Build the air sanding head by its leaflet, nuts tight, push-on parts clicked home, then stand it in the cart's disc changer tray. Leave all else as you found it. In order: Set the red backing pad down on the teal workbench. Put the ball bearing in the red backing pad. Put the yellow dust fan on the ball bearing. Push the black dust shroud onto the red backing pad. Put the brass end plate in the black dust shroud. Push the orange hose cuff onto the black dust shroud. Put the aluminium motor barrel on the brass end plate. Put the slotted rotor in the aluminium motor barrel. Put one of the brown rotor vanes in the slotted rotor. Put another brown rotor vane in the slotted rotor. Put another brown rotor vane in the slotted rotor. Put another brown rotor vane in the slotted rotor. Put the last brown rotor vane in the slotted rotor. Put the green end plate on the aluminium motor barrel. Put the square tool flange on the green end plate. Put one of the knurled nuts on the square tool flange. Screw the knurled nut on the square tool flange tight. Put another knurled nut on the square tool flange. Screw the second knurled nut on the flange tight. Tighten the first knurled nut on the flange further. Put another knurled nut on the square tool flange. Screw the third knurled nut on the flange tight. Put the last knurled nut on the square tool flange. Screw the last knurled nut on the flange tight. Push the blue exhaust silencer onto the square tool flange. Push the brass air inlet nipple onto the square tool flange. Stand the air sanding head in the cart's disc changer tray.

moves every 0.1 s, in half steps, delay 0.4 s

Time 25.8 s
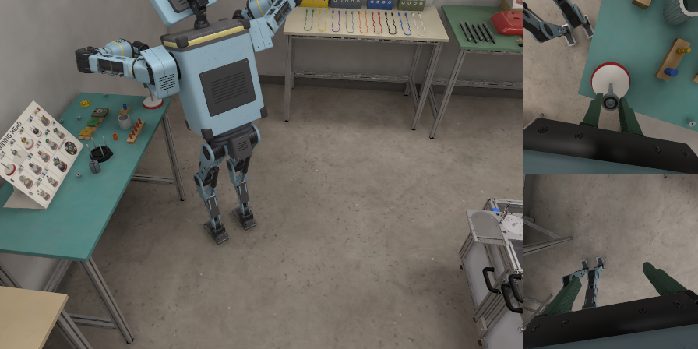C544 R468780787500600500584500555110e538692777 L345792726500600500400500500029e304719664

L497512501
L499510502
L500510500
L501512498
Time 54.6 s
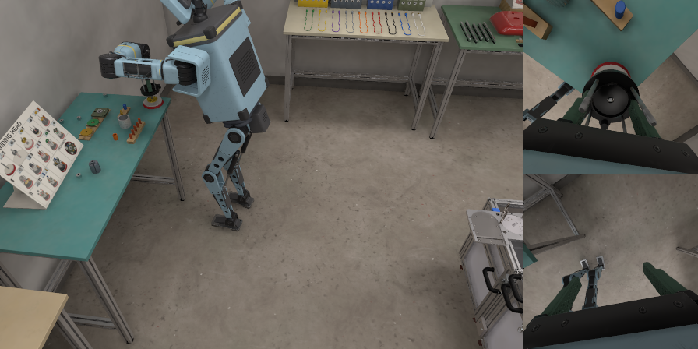C544 R397780808500600500533500594110e458692841 L344794726500600499465501594065e334720653

L502538501
L500550500
L500550500
L500542500502500501500
L500530500
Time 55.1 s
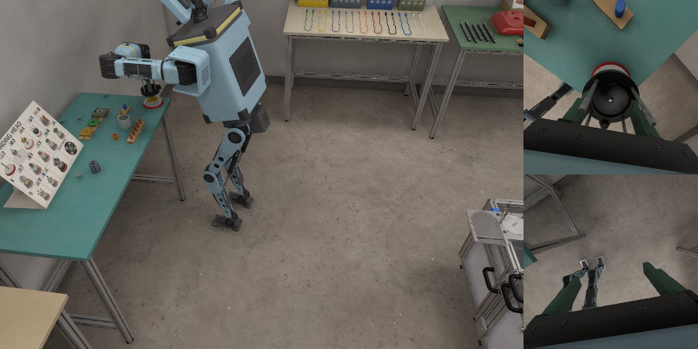C544 R397780808500600500533500594110e458692841 L345797726500600499465501594065e334723654

L500518500
L500514500
L500510500
L502512501
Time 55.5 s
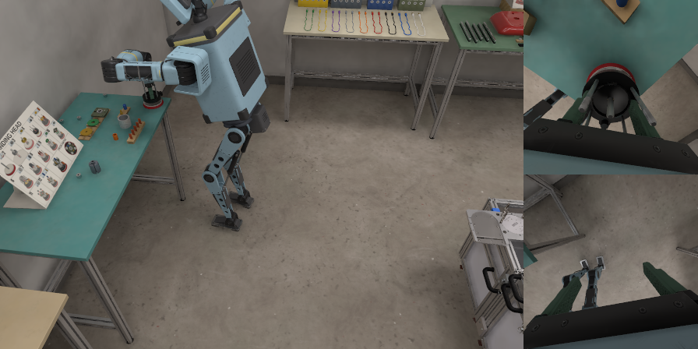C544 R397780808500600500533500594110e458692841 L344807726500600500465500594065e334728655

L502518501
L502522501
hold
hold
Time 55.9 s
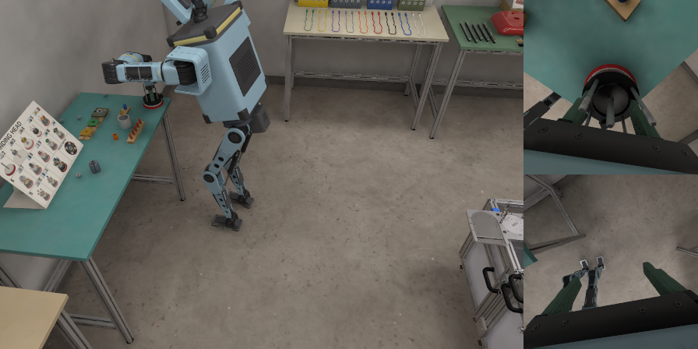C544 R397780807500600500533500594110e458692841 L344809726500600500465500594065e334729655

L502508501
L502498501501500498510
L502496501501500498509
L500496500
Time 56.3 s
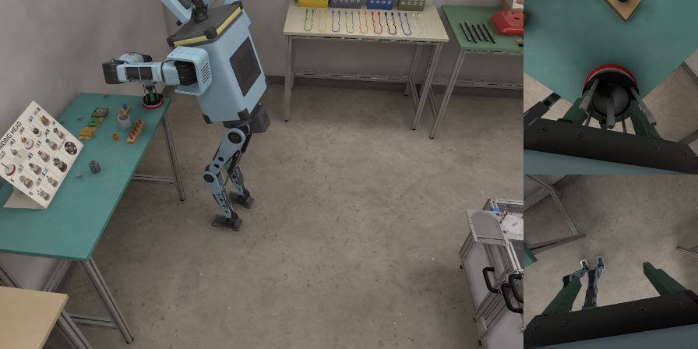C544 R397780807500600500533500594110e458692841 L344809726499600500465500594065e334729655

hold
L500494500
L500476500
L500454500
